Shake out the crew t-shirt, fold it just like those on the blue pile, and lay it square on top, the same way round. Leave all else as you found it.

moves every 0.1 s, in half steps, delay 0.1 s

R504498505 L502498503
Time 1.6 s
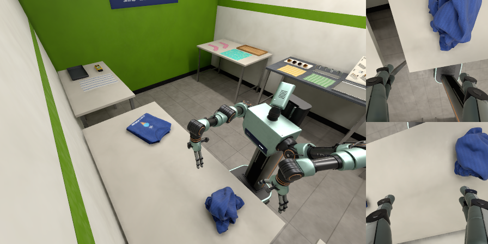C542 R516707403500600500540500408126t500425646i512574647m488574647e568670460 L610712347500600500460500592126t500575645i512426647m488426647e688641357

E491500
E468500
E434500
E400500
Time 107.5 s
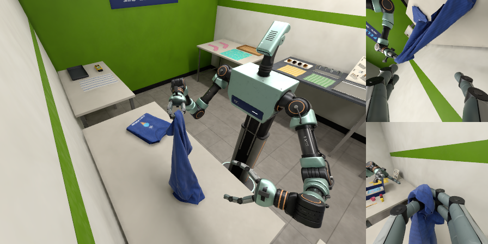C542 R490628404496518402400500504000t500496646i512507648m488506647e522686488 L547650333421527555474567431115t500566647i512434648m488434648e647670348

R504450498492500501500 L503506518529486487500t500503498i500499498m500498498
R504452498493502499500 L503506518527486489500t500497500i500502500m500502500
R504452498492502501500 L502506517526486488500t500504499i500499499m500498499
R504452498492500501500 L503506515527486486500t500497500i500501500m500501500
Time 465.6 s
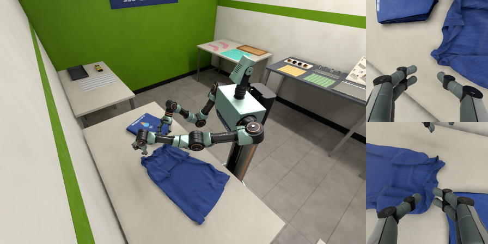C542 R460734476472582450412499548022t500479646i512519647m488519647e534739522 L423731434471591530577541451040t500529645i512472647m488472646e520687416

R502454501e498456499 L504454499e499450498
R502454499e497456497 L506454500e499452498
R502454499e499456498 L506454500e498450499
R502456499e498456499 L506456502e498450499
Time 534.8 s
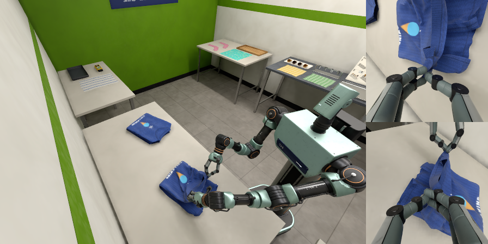C542 R541743394464570438407470520000t500496643i512502644m488508647e626747448 L512743354457583536568556453000t500504641i512492645m488493645e615710344

R519528487492496499500 L519528487499504497500
R519530487492496499500 L518528485499504497500
R519530487491496501500 L517528487499504497500
R521530488491496501500 L517528487499504496500
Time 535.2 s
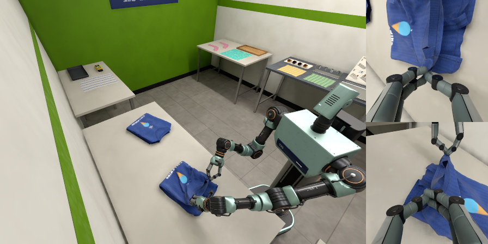C542 R545750391467566433406472519000t500496643i512502644m488508647e633750449 L516750350460584537568554450000t500504641i512492645m488493645e617713342

R521530488492496499500 L519528487499504496500
R519528487492496499500 L517526487501504498500
R519528487492496499500 L517528487501504498500
R521530488492496499500 L518530485499504497500
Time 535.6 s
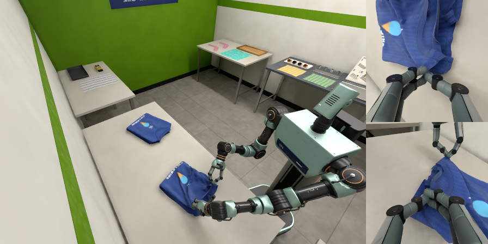C542 R549757388469562428405473518000t500496643i512502644m488508647e639751450 L519756348463585538568553448000t500504641i512492645m488493645e619715340

R521530486492496499500 L519528487499504497500
R519528487492496499500 L519526487499504497500
R519528487492496499500 L517528487499504497500
R518528489492496499500 L517528487499504497500
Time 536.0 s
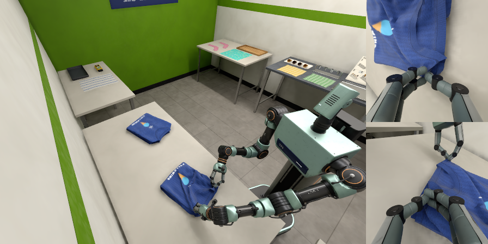C542 R553763385471558424405475517000t500496643i512502644m488508647e644752450 L522763345466586538567551446000t500504641i512492645m488493645e620717338

R513518492494498500500 L511516493
L505504497
R502498501
hold
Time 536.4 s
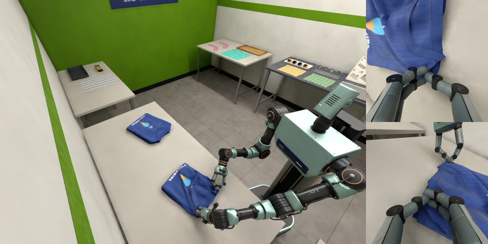C542 R555766384472555422405475517000t500496643i512502644m488508647e646752451 L524766343467586539567550445000t500504641i512492645m488493645e621718338

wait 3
L503496503
hold
hold
L502498501
hold
R504484499 L502486501
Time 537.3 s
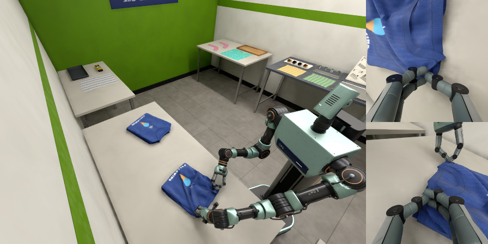C542 R555766384472555422405475517000t500496643i512502644m488508647e646752451 L524766344467586538567550445000t500504641i512492645m488493645e621718338

R506460500 L500466500
R509440499 L500450500500502500500
R511432499500498500500 L500444500
R514446496496496499500 L503458499
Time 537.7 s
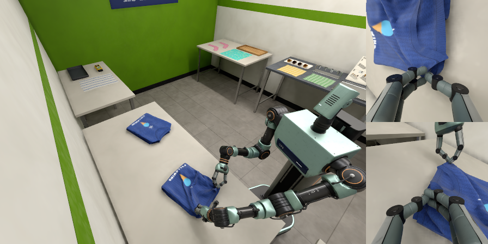C542 R556756384472555422405475516000t500496643i512502644m488508647e645752448 L523758343467586539566550444000t500504641i512492645m488493645e620716338

R522476490490490497500 L505480497
R528498486487486496500 L508498494
R528506486485484495500 L508504494
R523512488487486496500 L508510494
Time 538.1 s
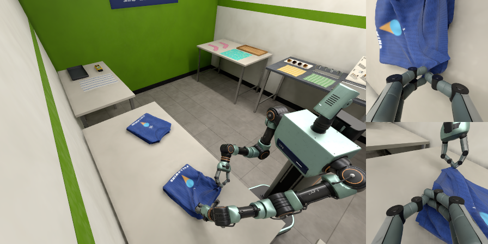C542 R561754381480550415403479510000t500496643i512502644m488508647e645752450 L524756342468586539566550444000t500504641i512492645m488493645e620717337

R515526492 L508518496
R510534495 L507528498
R508536496 L505530497
R508536496 L505530497
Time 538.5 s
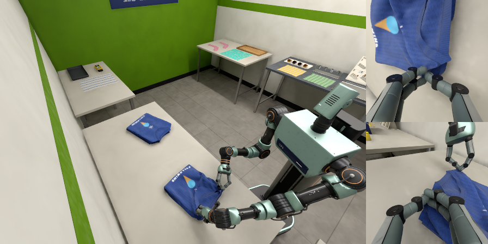C542 R563759379484547413402480508000t500496643i512502644m488508647e646752451 L525760342468586539566550444000t500504641i512492645m488493645e621718337

R508536496 L505530497
R505528497 L504522499
hold
R502502501 L502500501
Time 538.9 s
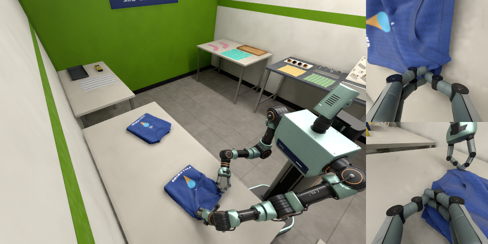C542 R564766379484547413402480507000t500496643i512502644m488508647e649752451 L525766341468586539566550444000t500504641i512492645m488493645e622719337

hold
hold
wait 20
R503498499 L504496499
R504496499t500504498i500499499m500493496 Lt500487493i500513494m500512494
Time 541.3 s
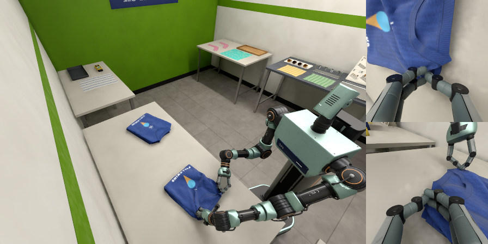C542 R564766379484547413402480508000t500496643i512502644m488508647e649752451 L525766341468586539566550444000t500504641i512492645m488493645e622719337

R505494497t500494501i500508501m500502499 L505494497t500501500i500501499m500501499
R505494497t500491502i500510502m500504500 L505494497t500511503i500493501m500493501
R505494497t500483503i500516503m500512501 L505492497t500517504i500488502m500487502
R504492499t500491502i500507502m500507501 L504492499t500514504i500491502m500490502
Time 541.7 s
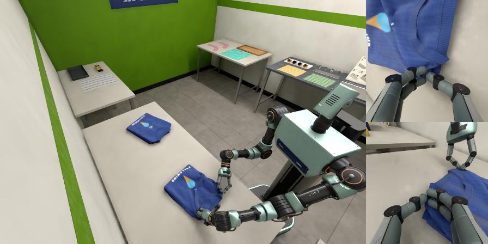C542 R564765378483547413402480508007t500487644i512511646m488512646e649752450 L526765341468586539566550444008t500513644i512487646m488488646e622720336

R504492499t500489501i500511501m500511500 L504492499t500512502i500490501m500489501
R504492499t500497500i500504500m500504500 L504492499t500504500i500496500m500496500
R503492499t500491500i500510500m500509500 L504492499t500507500i500492500m500493500
R501488503t500497500i500504500m500503500 L502488501t500503500i500496500m500497500
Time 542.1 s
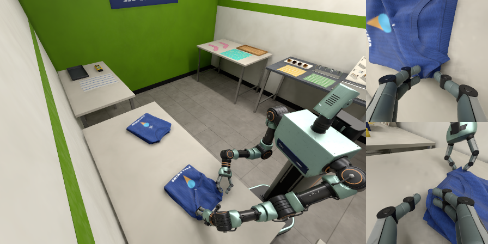C542 R565764378484547413402480508025t500478645i512520647m488521647e650752449 L526764340468586539566550444028t500523646i512479647m488478647e623720336

R493470515t500493500i500507500m500507500 L496468505t500505500i500494500m500494500
R486450529t500497500i500504500m500504500 L490442512
R480436538t500495500i500505500m500505500 L487430515t500504500i500496500m500495500
R479436539i500504500m500504500 L487430515t500503500i500497500
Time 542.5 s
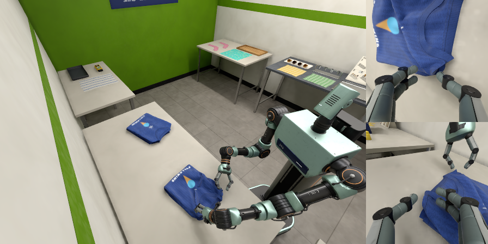C542 R562755383483547413402480508037t500472646i512527647m488527647e644752455 L524755342467586539566550444038t500528646i512473647m488473647e620717337

R480436538t500496500i500504500m500504500 L487430515t500503500i500497500m500497500
R483440534 L488432513
R491458522 L493456508
Lt500501500
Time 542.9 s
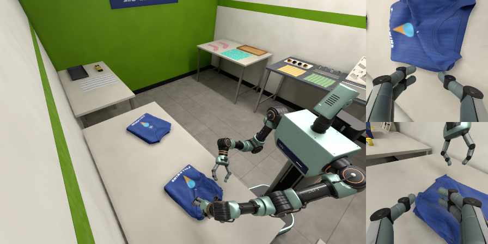C542 R558745389483547413402480508044t500469646i512530647m488530647e637752462 L522743344467586539566550444043t500531646i512470647m488470647e617712338

R502496501
L503498499
hold
hold
R502494501 L502492501
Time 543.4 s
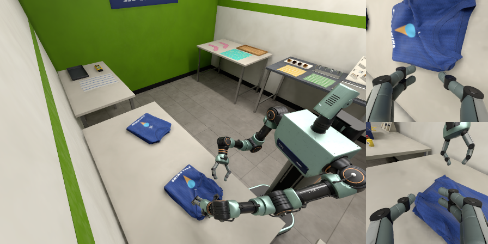C542 R558744390484547413402480508045t500468646i512530647m488530647e635751464 L522743345468586539566550444044t500531646i512470647m488470647e617711338

R503480499e499482497 L503480499e498480499
R503466499e499466497 L503466499e498464499
R503462499e501460498 L504460499e500458500
R502472501e500470500 L504470501e500468500
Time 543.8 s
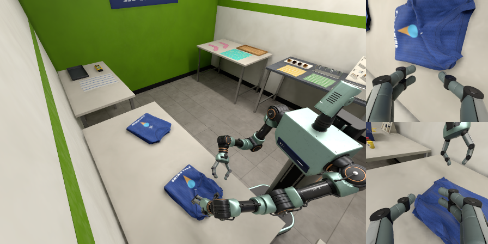C542 R558739389484547413402480508045t500468646i512530647m488530647e635746464 L521737344468586539566550444044t500531646i512470647m488470647e616706338

R502486501
hold
hold
hold
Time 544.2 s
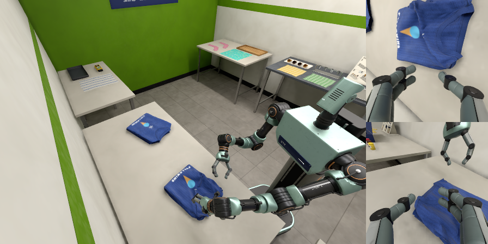C542 R558737389484547413402480508045t500468646i512530647m488530647e636744464 L521736344468586539566550444044t500531646i512470647m488470647e616704338

hold
B501499499
B508494496
B519485491
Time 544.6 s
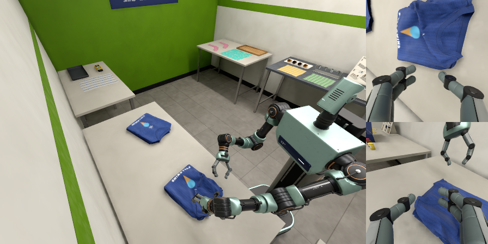C542 R558737390483547414402480508045t500468646i512530647m488530647e635744464 L521735345468586539566550444044t500531646i512470647m488470647e615704338

B531475486
B540467481
B546462478
B548460477
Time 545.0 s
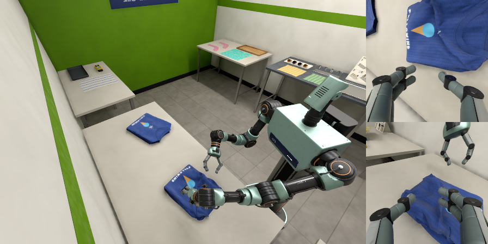C542 R541737401480547414403480512045t500468646i512530647m488530647e624744471 L503736358469586540564550441044t500531646i512470647m488470647e600703345

B548460478
B543464480
B534472483
B524480488
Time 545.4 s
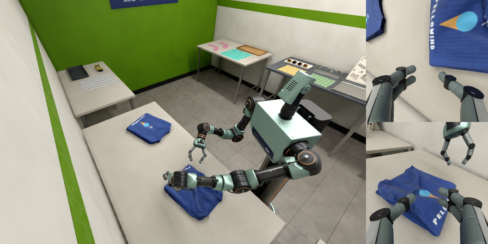C542 R518738420475547416404480518045t500468646i512530647m488530647e606744484 L477736380472587542560550437044t500531646i512470647m488470647e574704361

B512490494
hold
hold
hold
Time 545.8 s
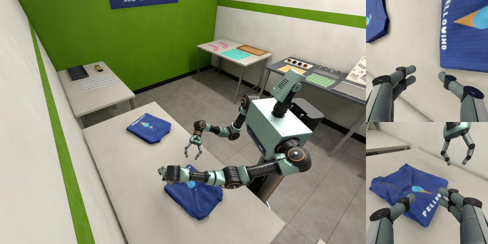C542 R514737425473547416404480519045t500468646i512530647m488530647e600745489 L472735385472586542559550437044t500531646i512470647m488470647e566704366

hold
hold
hold
hold
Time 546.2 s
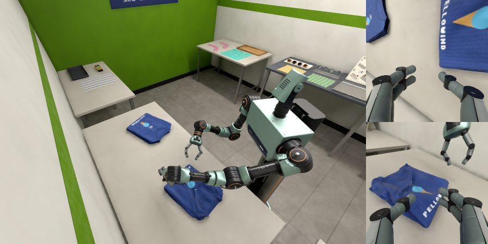C542 R514737425473547416404480519045t500468646i512530647m488530647e600744489 L472736385473586542559550437044t500531646i512470647m488470647e565704366

hold
hold
hold
R497506495506490501500t500499500i500501500m500501500 L528508501505490495500
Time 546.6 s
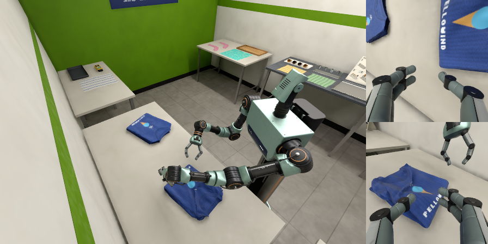C542 R514737425473547416404480519045t500468646i512530647m488530647e600744489 L472736385473586542559550437044t500531646i512470647m488470647e565704366

R493514493510478502500t500498500i500502500m500502500 L553514502512480490500t500499500m500501500
R492518488514472501500 L569522501517474487500
R494520491514474501500t500498500i500502500m500502500 L565520500517474487500i500501500
R492520488516474501500 L569522503515472485500t500499500
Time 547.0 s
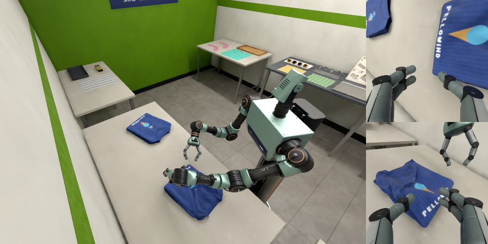C542 R512741423487554417402478501048t500466646i512532647m488532647e591743486 L483740385472584546572550452043t500531646i512470647m488470647e574717367

R492520490516474501500t500498500i500502500m500502500 L566520504515472485500
R492518490514472501500 L568520505515474485500t500499500m500501500
R492520490514474503500t500498500i500502500m500502500 L567520503517476485500i500501500
R492520488514472503500 L567522502517474485500t500499500
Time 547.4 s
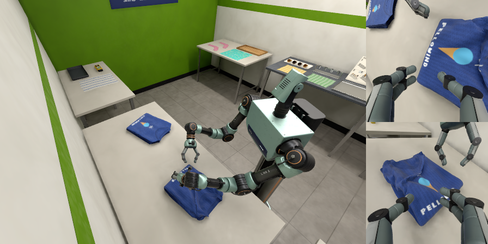C542 R511746421502562422404478481052t500465645i512534647m488534647e582739480 L497744386471582550584546473042t500530646i512471647m488471647e585728368

R492520488516474501500t500498500i500502500m500502500 L565520502515474487500
R492520488516474501500 L567522503515474485500t500499500i500501500m500501500
R494518489514474503500t500498500i500502500m500502500 L564520504515474487500
R494520491514474503500 L566520504517474487500t500496499i500504499m500503499
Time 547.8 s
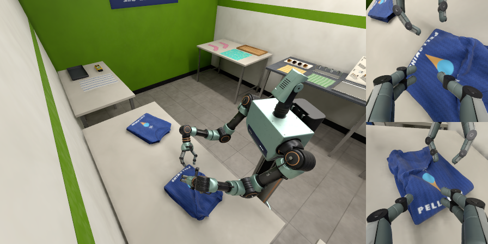C542 R509751419515570430410480461055t500463645i512535647m488535647e575734474 L510748386470580553592539494040t500529646i512472647m488472647e598736369

R492518490514474501500t500498500i500502500m500502500 L566520504517474487500t500499500i500501500m500501500
R492518488516474501500i500502500m500502500 L565520502515476485500t500496499i500503499m500503499
R492518486516472503500t500498500i500502500m500503500 L567522503515474485500t500501500i500500501m500499500
R494520489514474503500i500502500m500502500 L565522502515474487500t500500501i500501500m500501500
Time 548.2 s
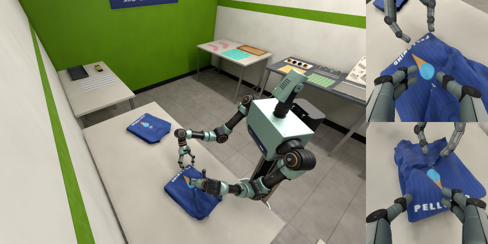C542 R508754417526576440418484445058t500462645i512537647m488537647e569730469 L521752387468577555594531512036t500526645i512474646m488474646e609741369

R494520489514474503500t500498500i500502500m500502500 L566522504517474487500t500501500m500499500
R494520491514474501500 L566520504517476487500t500496499i500503499m500502500
R492520488514474503500 L562522504515476487500t500499500i500501500m500501501
R495524493510484502500 L540530504510484492500
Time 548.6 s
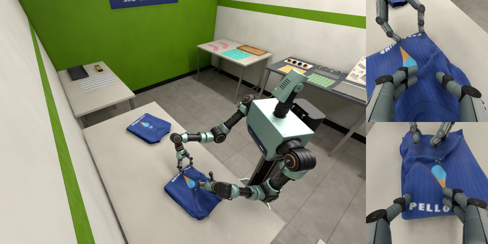C542 R506760415537582455432491427062t500460645i512539647m488539647e561721462 L536758387464574557592518535033t500525645i512475646m488474646e629746367

R500528498 L516536501i500499500
R502532502 L504540501t500501500
R502530502 L500538502
R502522502 L502530502
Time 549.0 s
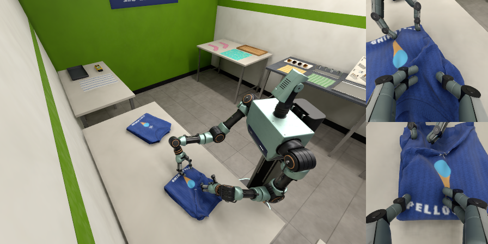C542 R506766415537582458434492426062t500460645i512539647m488539647e560720462 L537765388464573558591516538035t500526645i512475646m488474647e634746367

R502514500 L502518500
R502510500 L502512500
R502508500 L502510500
Rm500501500 L502508500
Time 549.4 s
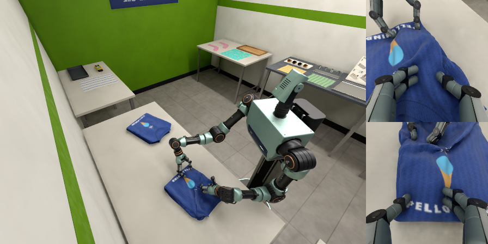C542 R506769415537583458434492426062t500460645i512539647m488539647e560720462 L538768388463573558591516538034t500526645i512475646m488474647e635746368

hold
Lt500501501
hold
Lt500502501
hold
Rt500499500
Rm500501500
hold
R502504500 L500502500498500500500t500502501
R502506500
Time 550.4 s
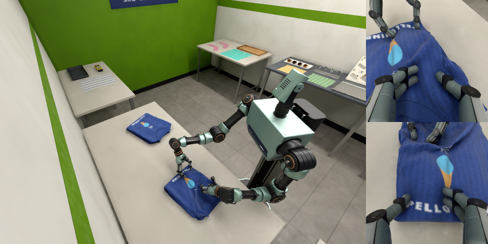C542 R506769415537583458434492426062t500460645i512539647m488540647e560720462 L538769388464573558591516538034t500526645i512475646m488474647e635746367

R502506500t500499501 L500500500t500502501
R502508502 L500500500498500498500
L505502497
L509502494t500502500
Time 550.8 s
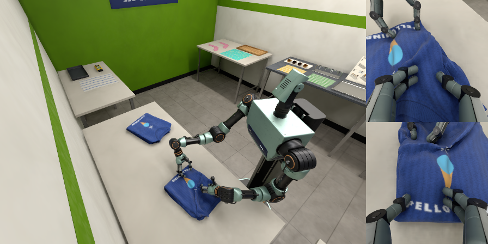C542 R506769415537583458434492426062t500460646i512539647m488540646e560720462 L537768388464574557591515538035t500527646i512475646m488474647e634746368

L514502492
L514502492
L514502492
L516500493
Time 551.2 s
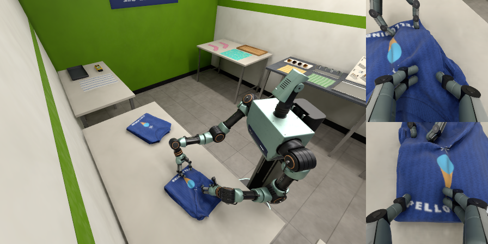C542 R506769415537583458434492426062t500460646i512539647m488540646e560720462 L540768386464574557591515538035t500526645i512475646m488474647e636746365

L516500493
Rt500498500 L516502493
L514502492
L514500490
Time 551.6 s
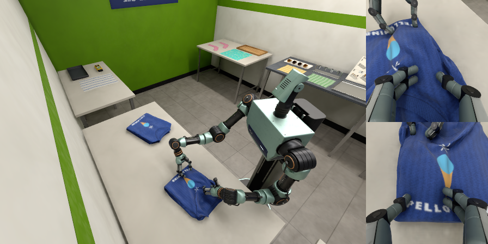C542 R505769415538582458434492426063t500460646i512539647m488540646e560720462 L542769385464574557591515538035t500526645i512475646m488474647e639746363

Rm500500501 L516500491
Rt500499500 L516500491
L514500492
L514500492
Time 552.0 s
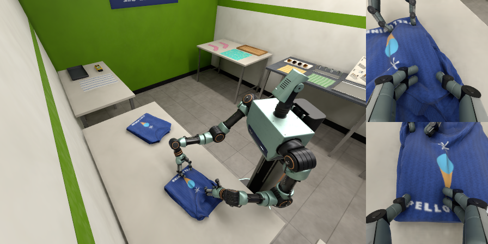C542 R505769415537583458434492426063t500459645i512539647m488539647e560720462 L545768383464574557591515538035t500527645i512475646m488474647e642745360

hold
Rm500501500
hold
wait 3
Rm500501500 L507482497
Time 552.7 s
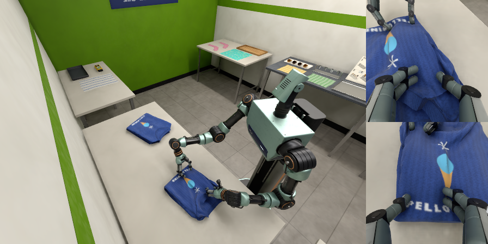C542 R505769415537583458434492426063t500459645i512539647m488539647e560720462 L546769382465574557591515538035t500527645i512475646m488474647e643745358

L512464492500500502500
L514454490
L514452490
L512454492502502500500t500499500
